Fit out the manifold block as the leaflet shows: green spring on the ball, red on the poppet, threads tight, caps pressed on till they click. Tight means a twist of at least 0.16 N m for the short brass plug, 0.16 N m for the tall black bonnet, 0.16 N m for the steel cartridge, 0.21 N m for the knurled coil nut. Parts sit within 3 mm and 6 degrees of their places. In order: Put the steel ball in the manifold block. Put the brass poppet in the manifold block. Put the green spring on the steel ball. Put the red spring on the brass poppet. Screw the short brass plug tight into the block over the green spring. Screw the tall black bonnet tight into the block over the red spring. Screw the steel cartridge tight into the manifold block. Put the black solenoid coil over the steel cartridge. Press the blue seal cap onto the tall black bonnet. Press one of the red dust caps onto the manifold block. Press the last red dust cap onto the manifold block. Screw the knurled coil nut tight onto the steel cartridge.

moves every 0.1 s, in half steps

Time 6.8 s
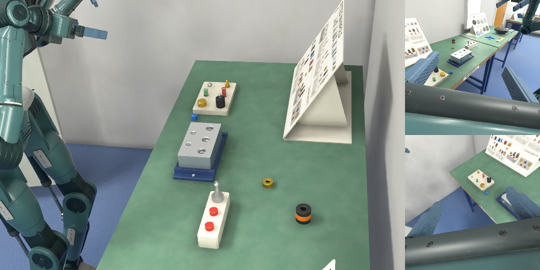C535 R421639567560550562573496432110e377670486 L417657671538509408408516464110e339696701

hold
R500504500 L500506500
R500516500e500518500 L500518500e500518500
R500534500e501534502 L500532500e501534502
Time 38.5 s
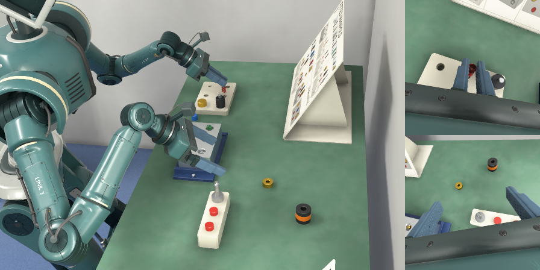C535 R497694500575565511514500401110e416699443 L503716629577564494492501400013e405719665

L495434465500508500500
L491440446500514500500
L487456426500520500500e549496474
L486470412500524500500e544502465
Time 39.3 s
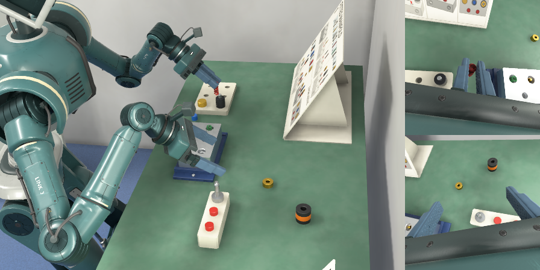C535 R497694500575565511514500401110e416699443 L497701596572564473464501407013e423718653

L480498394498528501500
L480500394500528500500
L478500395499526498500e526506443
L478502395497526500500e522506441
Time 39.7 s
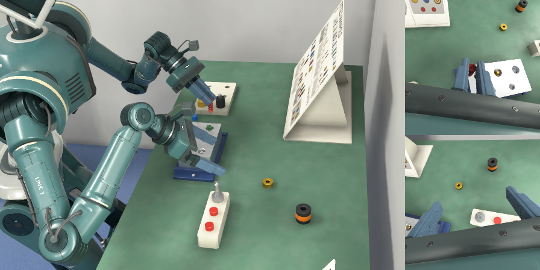C535 R497694500575565511514500401110e417699443 L493701573565564459446501416013e430719642

L480512404498524501500e514504450
L483522417500522500500e506506462
L487534449500514500500
L494540479
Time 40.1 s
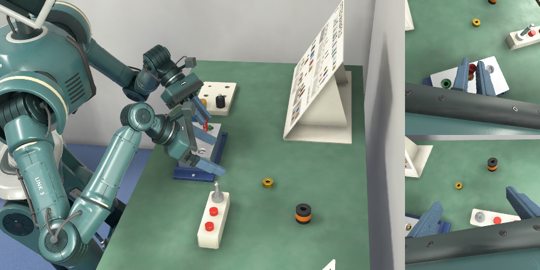C535 R497694500575565511514500401110e416699443 L489706556558565450434501425013e431720634

L499526496
L500510500
hold
hold
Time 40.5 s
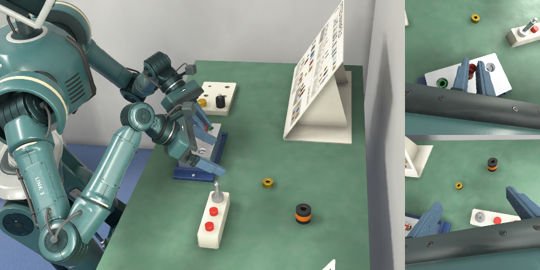C535 R497694500575565511514500401110e416699443 L489710555557565450434501425013e429721634

L500504503500502500500
L500508503
L500512500
L500514500
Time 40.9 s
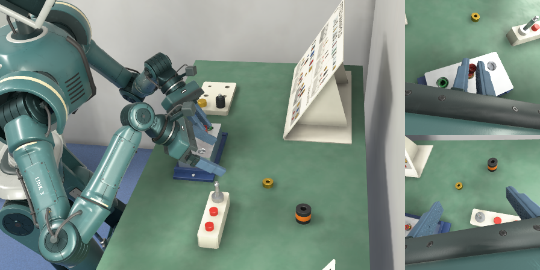C535 R497694500575565511514500401110e416699443 L489711555557565449433501426013e428722635

L500520500
L498524501
L498516501
L500506500
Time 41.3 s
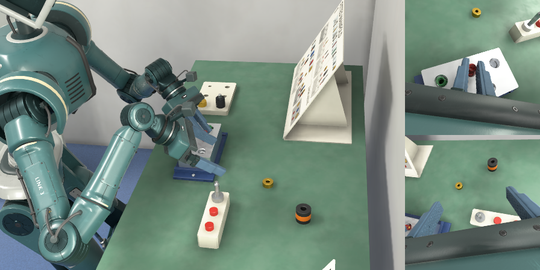C535 R497694500575565511514500401110e416699443 L489715556557565449433501426013e426723636

hold
hold
hold
L500498500499500498515
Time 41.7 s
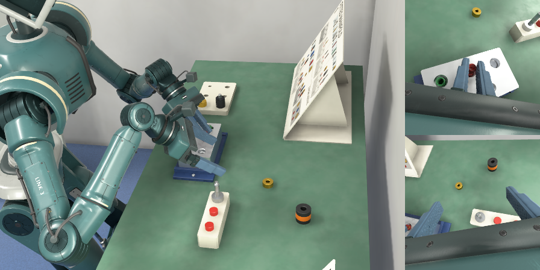C535 R497694500575565511514500401110e416699443 L489715555557565449433501426013e426723636

L500498500499500498511
hold
hold
hold
hold
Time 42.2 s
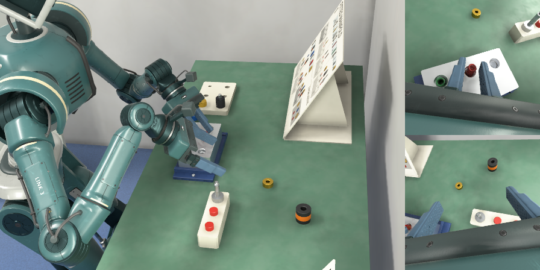C535 R497694500575565511514500401110e416699443 L489715555557564449433501426024e426723637

L500476500
L501454504501496502519
L500462523502488509500
L500484541502478519500
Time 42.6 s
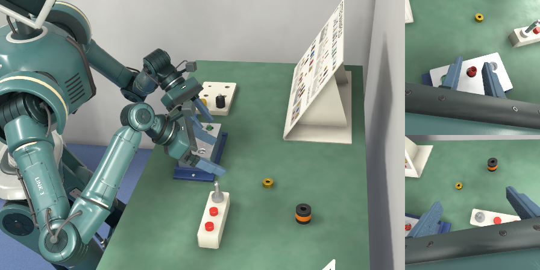C535 R497694500575565511514500401110e416699443 L489708559558567453438498422039e430721635

L500500551502474522500e512488508
L497510551502472522500e511484524
L498514552502472522500e513478533
L498514552503472523500e515476534
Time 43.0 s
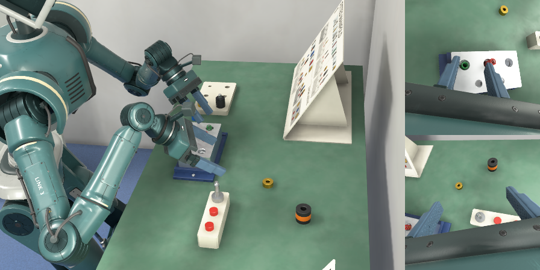C535 R497694500575565511515500401110e416699443 L488710570554576465456490411043e432718639

L498514552503472523500e513476533
L497514554502472522500e512476534
L497512554502472522500e510474533
L495512552503472523500e509474531
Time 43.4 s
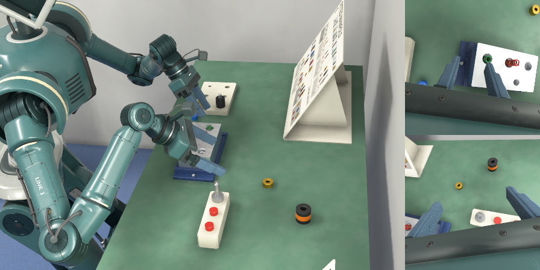C535 R497694500575565511515500401110e417699443 L488713582547585477478486403043e435713647

L497512551503472523500e509472531
L495514552502472522500e506472533
L495512552502472522500e506472533
L495512552503472523500e505472532
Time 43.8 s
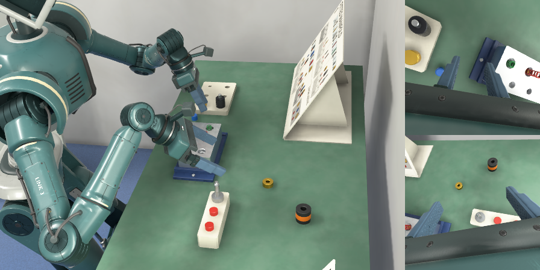C535 R497694500575565511514500401110e417699443 L487715593536592487502486401043e436707654

L494512551503472523500e504472530
L494512551502472522500e499470531
L494512551502472522500e499470531
L494510551502472522500e498470530
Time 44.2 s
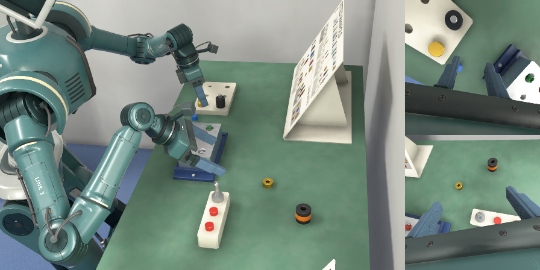C535 R497694500576565511514500401110e416699443 L486718604522597495525489404043e436701661

L494510551503472523500e498470530
L494510551503472523500e497470528
L494512551502472522500e496472527
L494512548503472520500e496470527
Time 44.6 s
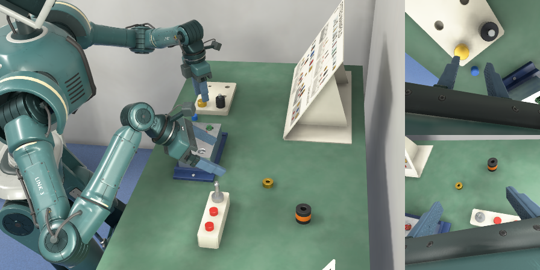C535 R497694500575565511515500401110e416699443 L484720615507600499546496411043e435694667

L496518537502480516500e495474522
L497524522500488510500e494482518
L499518511499494506500e496490511
hold
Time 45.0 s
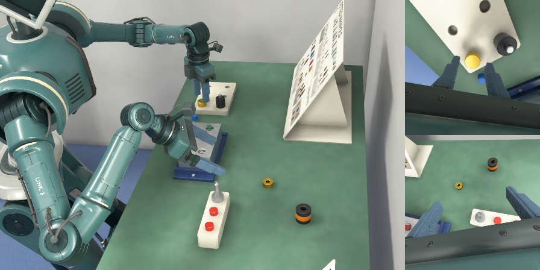C535 R497694500575565511514500401110e417699443 L484724619499600500553500415043e434690671

hold
hold
L500514500e497494505
L500526500500500497500e495490509
L500530500e493496508
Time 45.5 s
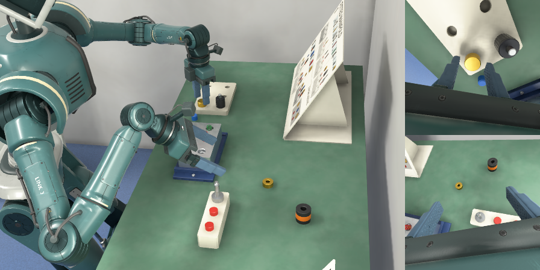C535 R497694500575565511514500401110e416699443 L484727619500600500553500415043e434689672

L499526498
L500516500
hold
hold
L500500500500500500474
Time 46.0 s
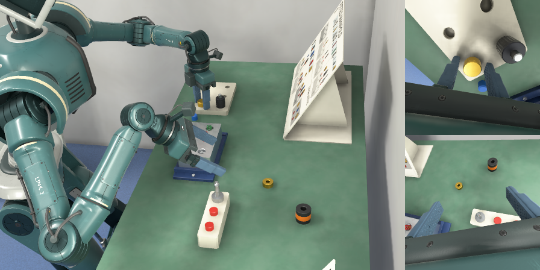C535 R497694500575565511514500401110e416699443 L484730619501600500553500415043e433690672

hold
hold
hold
hold
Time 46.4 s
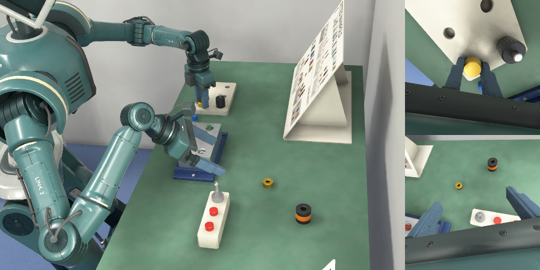C535 R497694500575565511514500401110e416699443 L484730619501600500553500415029e433690672

hold
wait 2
L501472492500494500500
L502448480500488500500e526464494
L505448455500478500500e542454482
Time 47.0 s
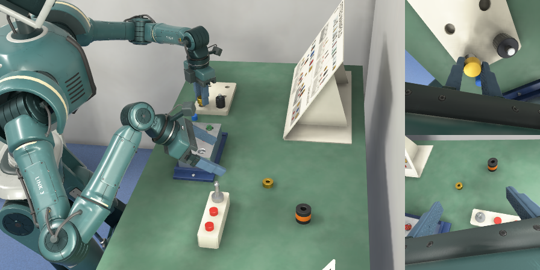C535 R497694500575565511514500401110e416699443 L484727618501600500556500417028e435687672

L507464438500468500500e548458470
L509472431498464501500e549460461
L511472430500462500500e548460457
L511472430500462500500e544470452
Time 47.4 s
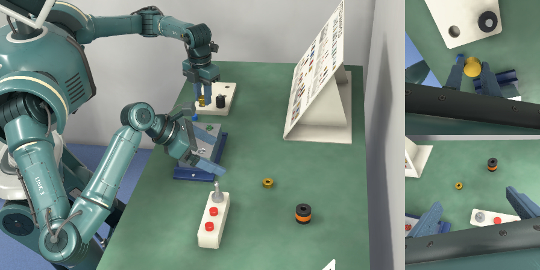C535 R497694500576565511514500401110e417699443 L486718603500600500576500435028e445678664

L510472429500462500500e541470449
L508472430500462500500e539468446
L509472431500462500500e535474444
L509474431500462500500e531478442
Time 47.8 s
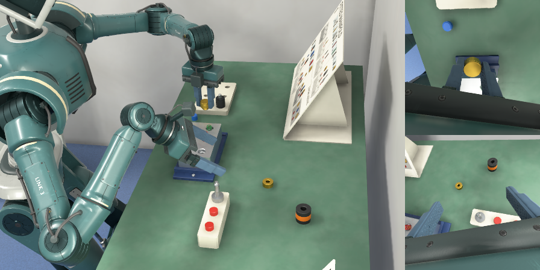C535 R497694500575565511514500401110e417699443 L488713589500600501590500456028e454672653

Re500506503 L510474429500462500500e530466441
L510480429500462500500e525468442
L509492434499466498500
L505516455499476498500
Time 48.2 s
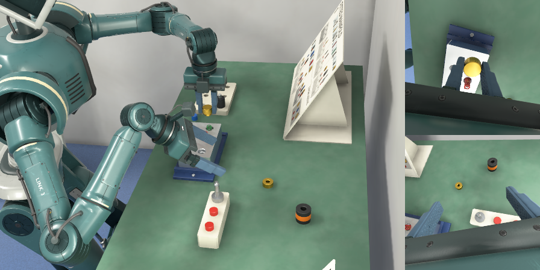C535 R497694500575565511514500401110e417700444 L490708573500600500599500485028e459666640

L504536479500488500500
L501530494500496500500
hold
hold
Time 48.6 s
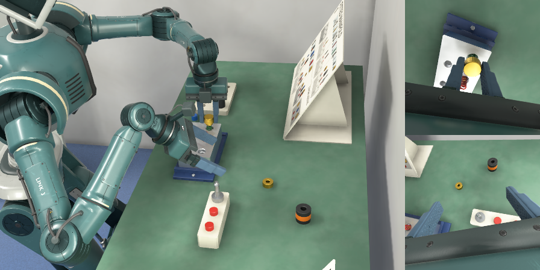C535 R497694500575565511514500401110e417699444 L490713570500600501600500491028e460669637

hold
L500502500
L499504498
L497508500
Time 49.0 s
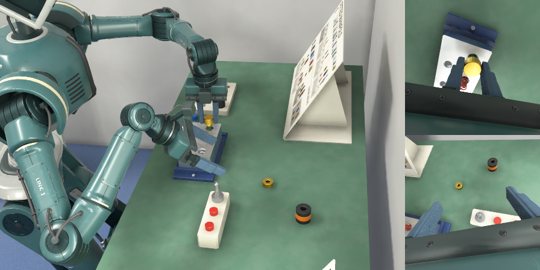C535 R497694500575565511515500401110e417700444 L490714570500600500600500491028e460669637

L497512500
L501512502
L503510500
L503510500
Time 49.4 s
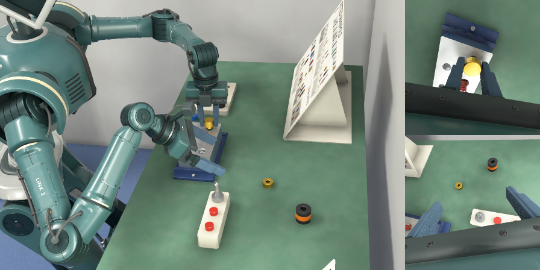C535 R497694500575565511514500401110e417700444 L490717570500600500600500491028e459670637

L500512500
hold
hold
hold
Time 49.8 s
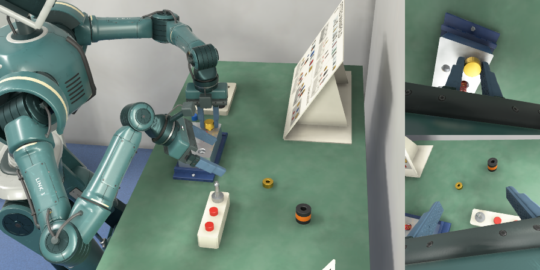C535 R497694500575565511514500401110e417699444 L490718570500600500600500491028e459671637

L500502500500516500500
L500502500500538500500
L500502500500568500500
L500502500500592500500
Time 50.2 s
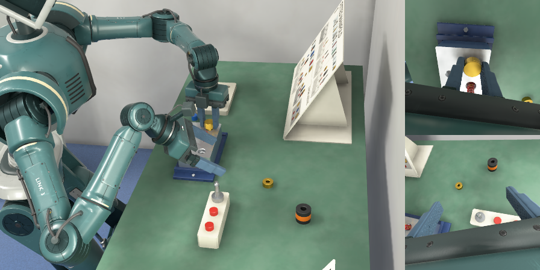C535 R497694500575565511514500401110e417699444 L490718570500600501590500456028e459670637

L500502500500602500500
L500502500500604500500
L500502500498604501500
L500502500498606501500
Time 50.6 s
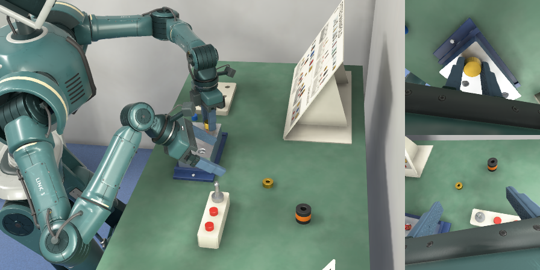C535 R497694500575565511514500401110e417700444 L490718570500600500533500406028e459669638

L498502501500606500500
L498502501500606500500
L498502501500606500500
L498502501501606502500
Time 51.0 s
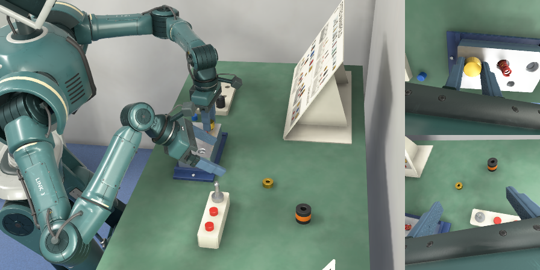C535 R497694500575565511514500401110e417700444 L490718570501600500457501410028e460668638

L498502501500604503500
L500502503498606501500
L500502503500604500500
L500502503500604500500
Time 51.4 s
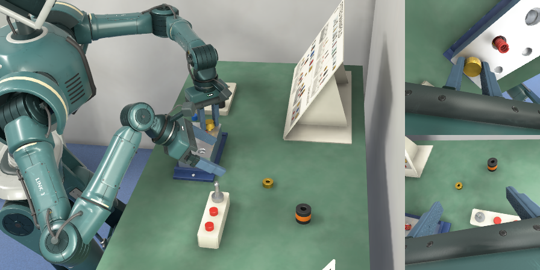C535 R497694500575565511514500401110e417700444 L490718569501600500406501466028e460667638

L500502503501604502500
L500502503501606502500
L500502503501606502500
L500502503500604500500
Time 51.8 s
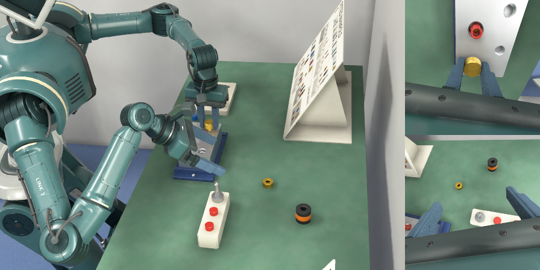C535 R497694500575565511514500401110e417700444 L490718569501600500410501543028e460666638

L500502503500604503500
L500502503501604502500
L501502502500606500500
L501502502500606500500
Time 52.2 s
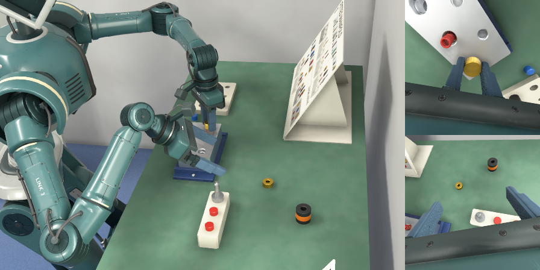C535 R497694500575565511515500401110e417700444 L490718570501600500466500594028e460665638

L501502502500606500500
L501502502501604502500
L501500502500606500500
L501500502500606500500
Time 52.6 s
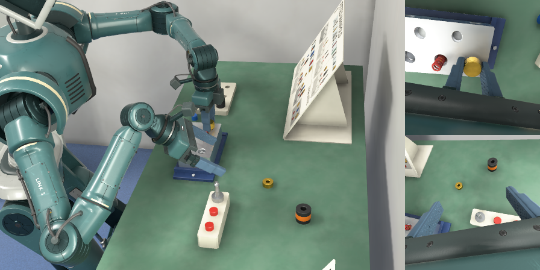C535 R497694500575565511514500401110e417700444 L490718570501600500542500591028e460664638

L501500502500606500500
L501500502500598500500
L501500502500562500500
hold
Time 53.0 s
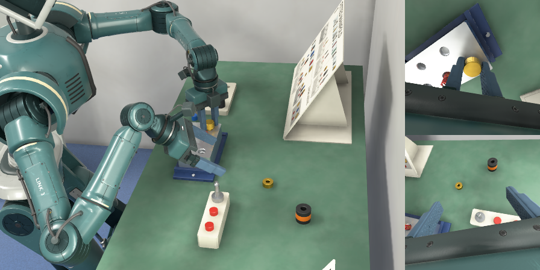C535 R497694500575565511514500401110e417700444 L490718570501600500584499554028e460664638

hold
hold
L500500500501488502515
L500500500501470502507
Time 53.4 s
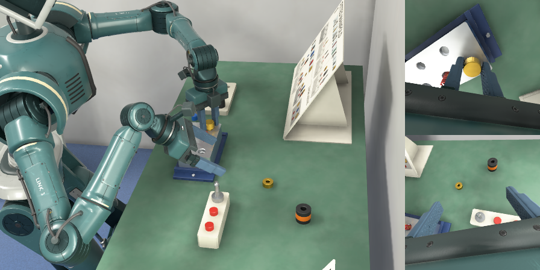C535 R497694500575565511515500401110e417699444 L490718570500600501581499559035e460664638

L500500500500436500500
L500500500499404498500
L500500500500390500500
L500500500500388500500
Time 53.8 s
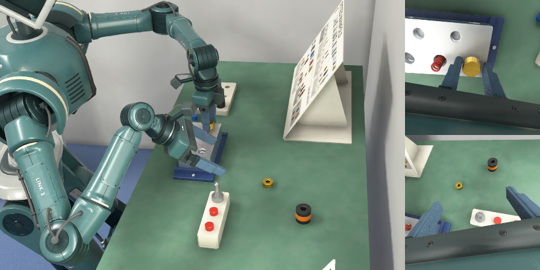C535 R497694500575565511515500401110e417699444 L490718570500600500524500597035e460664638

L499500498500386500500
L499500498500388500500
L500500500502388499500
L500500500502388499500
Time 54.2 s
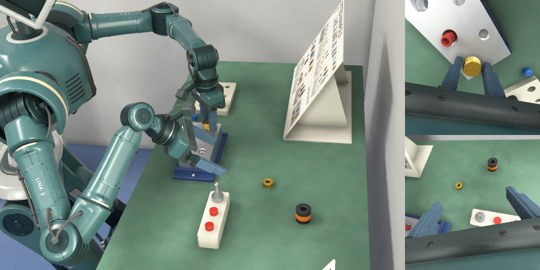C535 R497694500575565511514500401110e417700444 L490718570500600500444500583035e460665638

L500500500500388500500
L500498500500388500500
L500498500502388499500
L500500500502386499500
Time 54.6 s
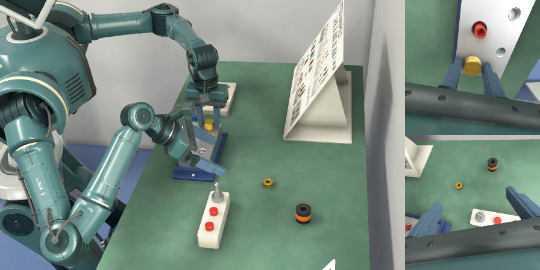C535 R497694500575565511514500401110e417699444 L490718570500600501401500514035e460666638

L500502500500388500500
L500500500500388500500
L500500500502388499500
L500500500502388499500
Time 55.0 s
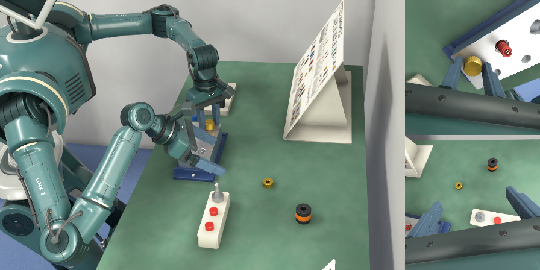C535 R497694500575565511514500401110e417700444 L490718570500600501423501436035e460667638

L500500500500388500500
L500500500500388500500
L500500500502388499500
L500500500502386499500
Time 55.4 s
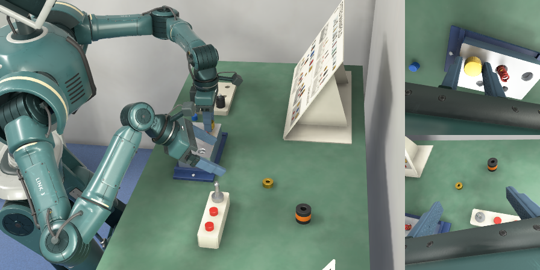C535 R497694500575565511514500401110e417700444 L490718570500600501496501400035e460668638

L500500500502388499500
L500500500500388500500
L502500499500386500500
L500500500502388499500
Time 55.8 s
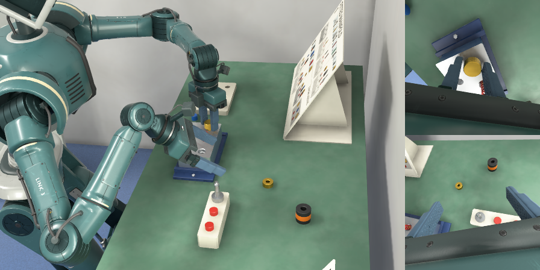C535 R497694500575565511514500401110e417700444 L490718570500600500571500430035e459670638

L500500500502388499500
L500500500500392500500
L500500500500410500500
L500500500500434500481
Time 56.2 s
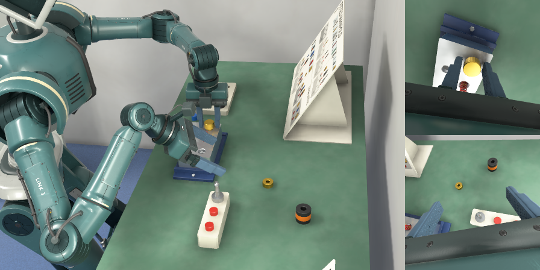C535 R497694500575565511514500401110e417700444 L490718570500600500600500494035e459671637

L499500498500468500500
L500500500500500500500
L500500500500548500500
L500500500500590500500
